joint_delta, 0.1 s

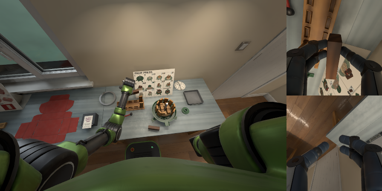R joints 78 13 117 -25 -95 -135, 150 -701 313, 14 -11 -98, 64 77 0, 19, tips 0 -19 145, 12 18 146, -12 18 146. L joints -20 18 85 -22 -68 -146, 617 65 173, 1 0 -100, 98 22 1, 20, tips 0 18 145, 12 -19 147, -12 -19 147. Torso joints 740. Base. Head -6 59. Camera 100 -9 950, 51 -5 -86, -10 -99 0

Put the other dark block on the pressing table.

R500500500500500500501t500500500i500500500m500500500 L567519413515579482485t500477490i500520491m500520492 B500500500
